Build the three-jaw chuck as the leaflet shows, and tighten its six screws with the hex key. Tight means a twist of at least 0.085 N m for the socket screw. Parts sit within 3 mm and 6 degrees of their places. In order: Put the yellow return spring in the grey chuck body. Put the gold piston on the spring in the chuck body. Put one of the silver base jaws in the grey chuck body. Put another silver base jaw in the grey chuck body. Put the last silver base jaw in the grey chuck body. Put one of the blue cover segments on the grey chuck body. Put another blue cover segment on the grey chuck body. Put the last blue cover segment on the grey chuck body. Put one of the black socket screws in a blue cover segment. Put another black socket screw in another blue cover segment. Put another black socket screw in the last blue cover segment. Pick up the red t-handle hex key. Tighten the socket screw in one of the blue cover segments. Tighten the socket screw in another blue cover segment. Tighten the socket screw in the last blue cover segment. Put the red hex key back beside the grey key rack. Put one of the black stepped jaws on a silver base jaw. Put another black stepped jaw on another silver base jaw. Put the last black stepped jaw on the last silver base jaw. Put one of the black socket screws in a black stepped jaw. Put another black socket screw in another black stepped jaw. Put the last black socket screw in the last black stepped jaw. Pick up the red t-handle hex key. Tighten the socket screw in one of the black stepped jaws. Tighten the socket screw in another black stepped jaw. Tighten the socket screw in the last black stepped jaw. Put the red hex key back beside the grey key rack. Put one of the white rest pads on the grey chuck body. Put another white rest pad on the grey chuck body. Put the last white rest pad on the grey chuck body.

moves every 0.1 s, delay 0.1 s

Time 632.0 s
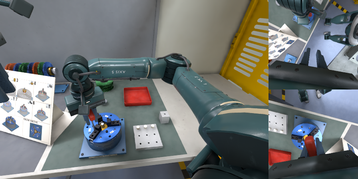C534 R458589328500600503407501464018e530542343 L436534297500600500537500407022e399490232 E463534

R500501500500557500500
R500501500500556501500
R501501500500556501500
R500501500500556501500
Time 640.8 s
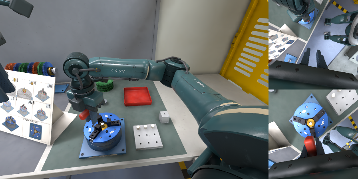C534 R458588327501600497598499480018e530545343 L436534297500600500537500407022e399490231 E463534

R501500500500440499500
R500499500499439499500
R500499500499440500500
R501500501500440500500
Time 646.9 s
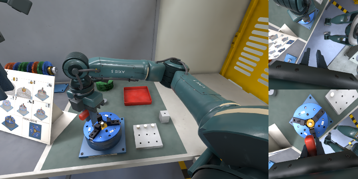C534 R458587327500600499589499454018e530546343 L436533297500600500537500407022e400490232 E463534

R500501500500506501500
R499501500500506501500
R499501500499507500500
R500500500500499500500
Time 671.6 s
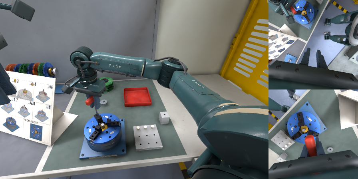C534 R456590348502600500409502542018e529546343 L436535297500600500537500407022e399490232 E463534

R499501499500555500500
R499501499500556500500
R499501499500556500500
R499501499500556500500
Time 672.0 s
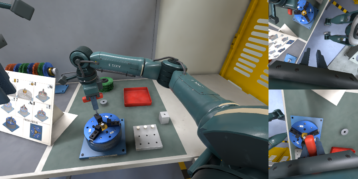C534 R456589348503600499478501597018e528546343 L436535297500600500537500407022e399490232 E463534

R499501500500556500500
R499501500500555501500
R499501500500556501500
R499501500500556501500
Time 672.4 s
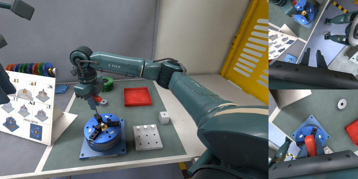C534 R456589348502600498547500588018e528547343 L436535297500600500537500407022e399490232 E463534

R499501500500556500500
R499501500500556500500
R499501500500555500500
R499501501500556500500
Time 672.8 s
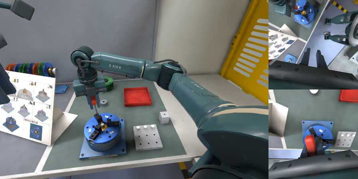C534 R456589348501600498599499517018e528548343 L436535297500600500537500407022e399490232 E463534

R499501501500556500500
R499500501500556500500
R500500500501557500500
R500500500501553500500
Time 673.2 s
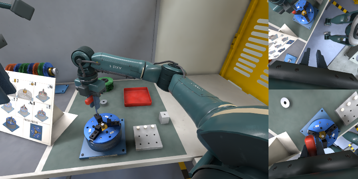C534 R455589348500600498580498440018e528549343 L436535297500600500537500407022e399490232 E463534

R500499501500533500500
R500497501
R500495500500502500500
R500494500501496500500
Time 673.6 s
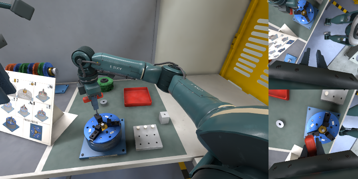C534 R455589348500600498550498414018e528550342 L436535297500600500537500407022e399490231 E463534

R500497500501475500500
R500499500500453500500
R500500500499442500500
R500500500500440501500
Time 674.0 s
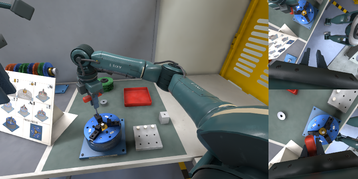C534 R455588348500600499576499435018e528549343 L436535297500600500537500407022e399490232 E463534

R500500499500439501500
R500500500500440501500
R500500500500440500500
R500500500500439500500
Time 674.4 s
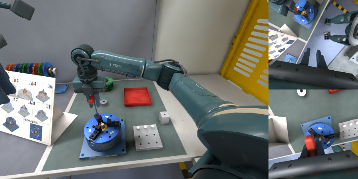C534 R455588348501600498596500528018e528547343 L436535297500600500537500407022e399490232 E463534

R500500500500440500500
R500500500500440500500
R500500500500439500500
R500500500499440501500
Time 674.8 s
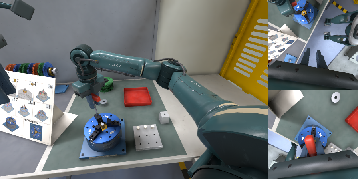C534 R455588348502600499540500592018e528546343 L436535297500600500537500407022e399490231 E463534

R500499500499439501500
R501499500500440500500
R500500500500440500500
R500500500500439500500
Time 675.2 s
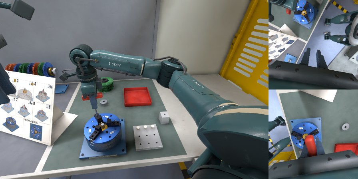C534 R456588348502600499454502589018e528545343 L436535297500600500537500407022e399490231 E463534

R500500500499440500500
R500500500500439500500
R500500500500440501500
R500500500500439501500
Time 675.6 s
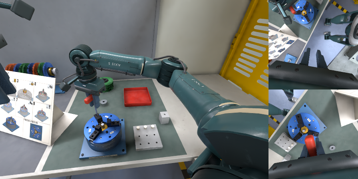C534 R455588348502600500402502521018e529544343 L436535297500600500537500407022e399490231 E463534

R500500500499440500500
R500500500500439500500
R500499500500439500500
R500500500500442500500
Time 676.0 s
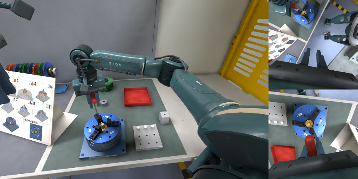C534 R455588348501600500415501448018e529544343 L436535297500600500537500407022e399490231 E463534

R500501501500464500500
R500503501
R500504500500498500500
R500504500
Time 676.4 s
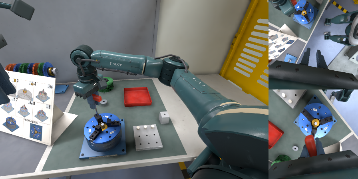C534 R455588348501600500454500411018e529544343 L436535297500600500537500407022e399490231 E463534

hold
hold
R500501500500524500500
R500501500500548500500
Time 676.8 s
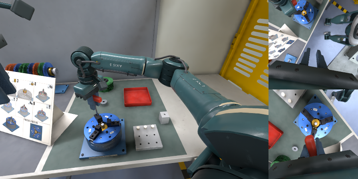C534 R455589348501600500455500411018e529544343 L436535297500600500537500407022e399490232 E463534

R500501499500560500500
R500501499500560500500
R500501499500559500500
R500501499500560500500
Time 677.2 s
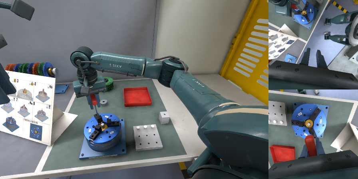C534 R456589348501600501405502468018e529545343 L436535297500600500537500407022e399490231 E463534

R500501499499559500500
R500501499499560500500
R499501499500561500500
R499501499500560500500
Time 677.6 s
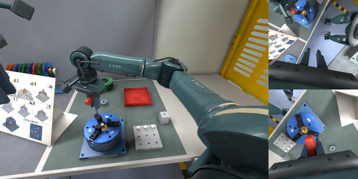C534 R456589348502600500414502552018e528546343 L436535297500600500537500407022e399490231 E463534

R499501499500559500500
R499501499500560500500
R499501499500560500500e501500500
R499501500500560501500
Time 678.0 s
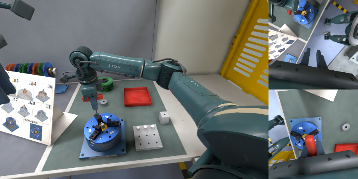C534 R456589348503600499484501599018e528547343 L436535297500600500537500407022e399490231 E463534

R499501500500560501500
R499501500500561501500
R499501500500561500500
R499501500500559500500
